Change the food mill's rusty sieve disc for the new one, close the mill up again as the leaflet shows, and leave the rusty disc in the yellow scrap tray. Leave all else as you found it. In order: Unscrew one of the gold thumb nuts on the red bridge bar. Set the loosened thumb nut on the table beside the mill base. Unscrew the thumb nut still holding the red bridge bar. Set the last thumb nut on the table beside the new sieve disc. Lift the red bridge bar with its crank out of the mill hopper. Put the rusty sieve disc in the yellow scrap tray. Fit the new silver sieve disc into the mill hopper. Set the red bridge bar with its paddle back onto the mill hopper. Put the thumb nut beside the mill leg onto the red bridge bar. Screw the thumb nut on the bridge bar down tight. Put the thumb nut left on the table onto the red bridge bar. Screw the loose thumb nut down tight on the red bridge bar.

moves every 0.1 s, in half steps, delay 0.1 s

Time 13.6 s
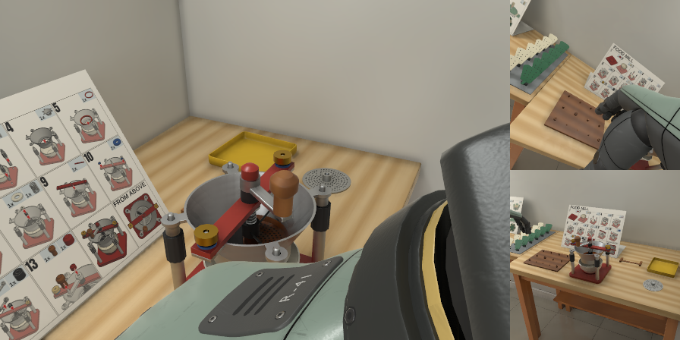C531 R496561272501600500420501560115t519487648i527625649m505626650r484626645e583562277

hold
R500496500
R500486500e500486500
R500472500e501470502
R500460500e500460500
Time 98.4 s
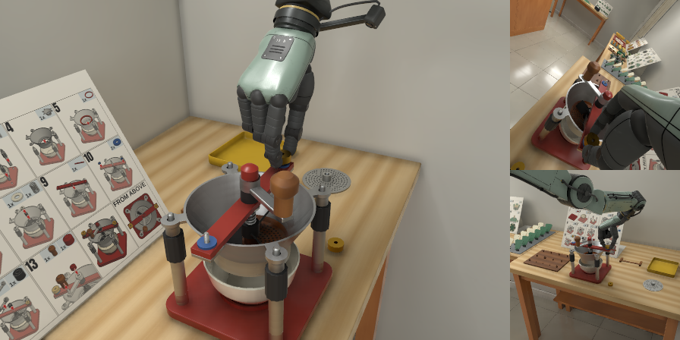C531 R508575391500600501447501415009t520537648i521576650m508554576r487552568e573494356

R500500500500504500500t500499500i500501500
R500502500500510500500
R500502500500524500500t500499500i500501499
R500500500500536500500
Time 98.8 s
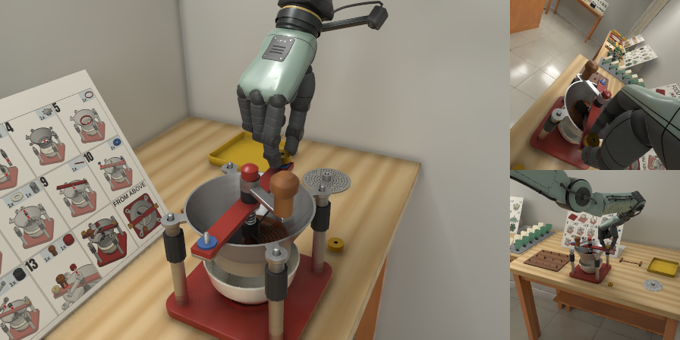C531 R508575391501600500441501419012t520535648i521577650m508554576r487552568e575497355

R502500499500544500500t500497500i499503500
R500500500500552500500
R500500500500558500500
R500502500501564502500t500499500i500501500m500499505r500498505
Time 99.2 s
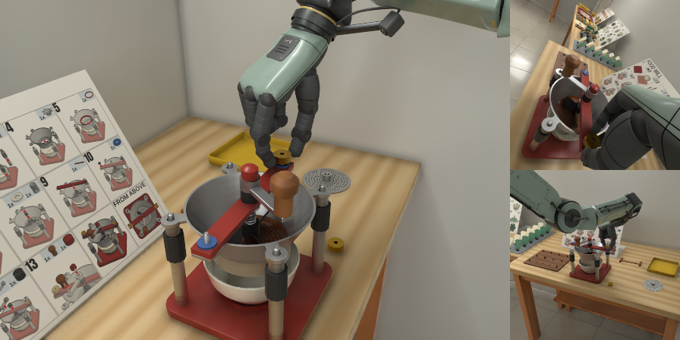C531 R508575391501600500416501445016t520532648i520580650m508554576r487552568e583511347

R500502497501570502500t500499500i500501500m500498509r500499506
R500500497500572500500i500501500m500497506r500499506
R500500500501572502500i500501500m500500506r500499506
R498500501501570502500m500501506r500498505
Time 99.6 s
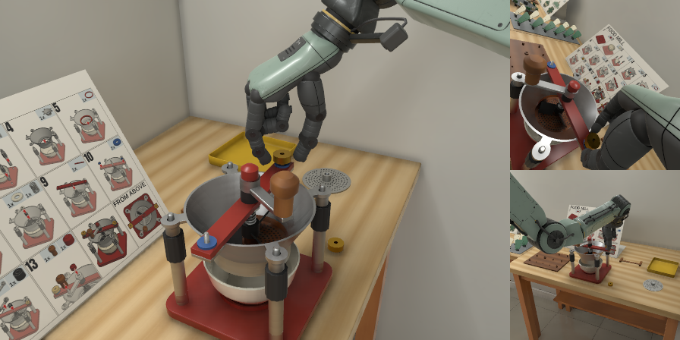C531 R508575391501600499400501496016t520531648i520582650m508551583r487550574e593523334

R497500500502566499500m500502504r500498504
R499500498502564499500m500500503
R500502500503562500500r500500502
R500500500503560500500r500500501
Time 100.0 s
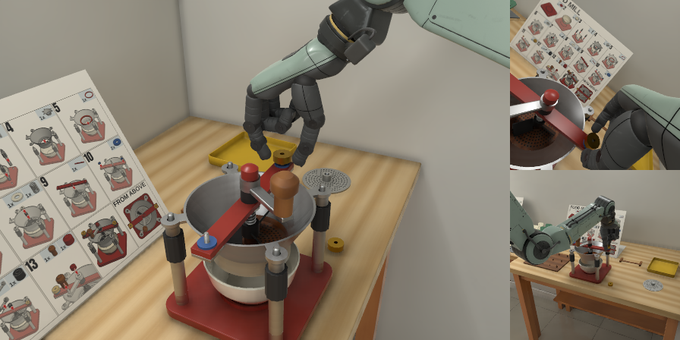C531 R508575390501600498411501545017t520531648i520582650m508552589r487548579e597530323

R499500498502560499500
R499500498502560499500
R499502498502560499500
R500502500502560499500
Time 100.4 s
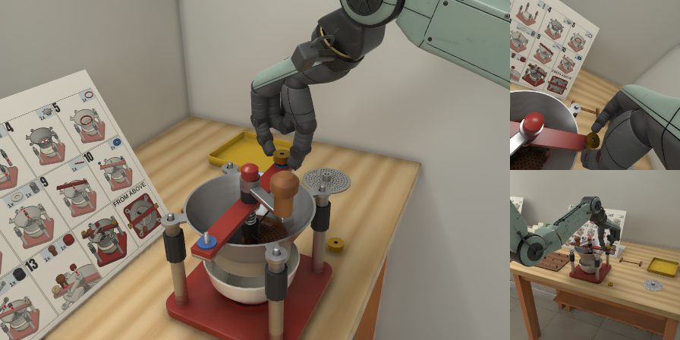C531 R508575390500600499441501580017t520531648i520582650m508552589r487548580e597531317

R498502501500562497500
R498502501500564497500
R498498501500568497500
R500500500500572497500
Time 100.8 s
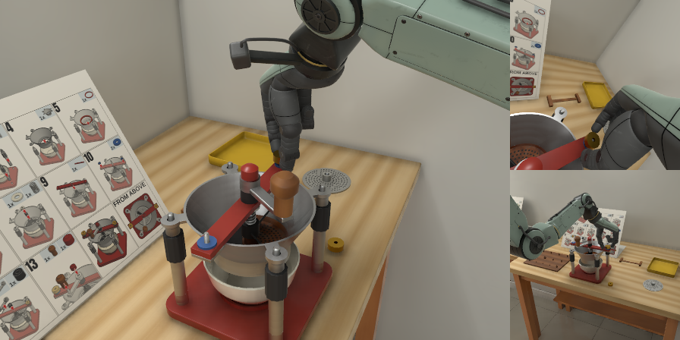C531 R508575390499600499485501599017t520531648i520582650m508552589r487548580e591529316

R499500498500576497500
R499500498500576497500
R498498501500576497500
R500498500499570496500
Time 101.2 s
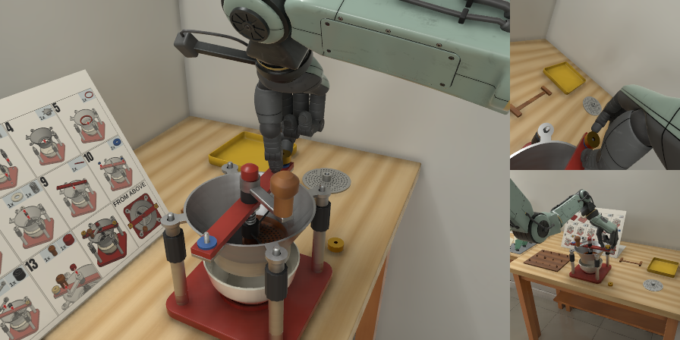C531 R508575390498600499542501591017t520531648i520582650m508552589r487548580e578522319

R500498500499558496500
R502498499499542498500
R502498499499522498500
hold
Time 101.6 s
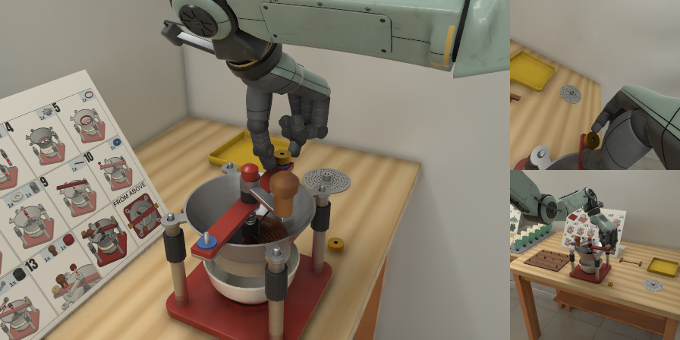C531 R508575390499600500574501568017t520531648i520582650m508552589r487548580e565510325

hold
hold
Rt500501500i500498500
R498500501500498500500t500503500i500496500
hold
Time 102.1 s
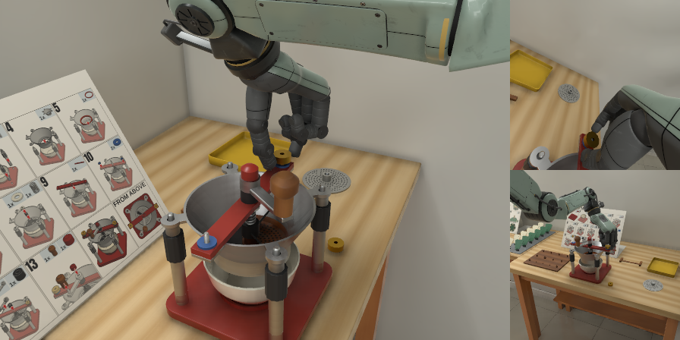C531 R508575390500600499574501567017t520531648i520582650m508552589r487548580e564509326

R500500500500498500500t499503500i500496500
R500498500500496500500i500496500
R500498500500490500500t500502500i500501500
R500500500500476500500t500501500i500498499
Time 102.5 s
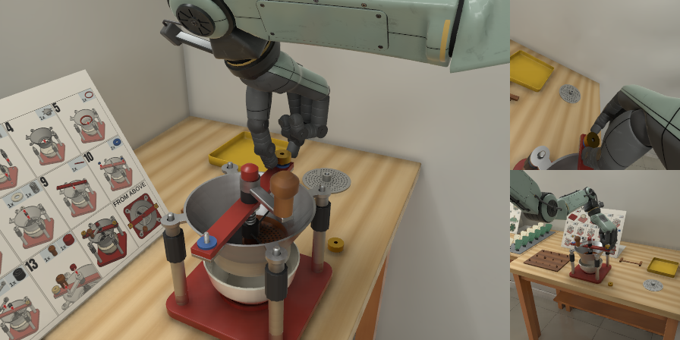C531 R508575390500600499573501569012t519534648i520578650m508552589r487548580e564509326

R502502499500460500500t501506499i501492498m500500498r500500498
R502500499500442500500t501512497i502486496m500499496r500500496
R501500502500430500500t501513496i502486496
R500500500501426502500i502486496m500500496r500500496
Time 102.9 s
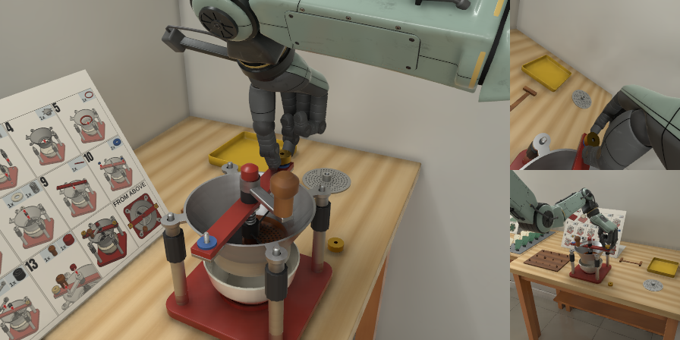C531 R508575390500600499549501587009t520536648i521576649m508552587r487548578e572518322

R502500499500424503500t500512497m500500496r500500497
R500500500500426503500m500500496r500500497
R500498500501428502500m500500496r500501497
R502498499501432502500m500500496r500501497
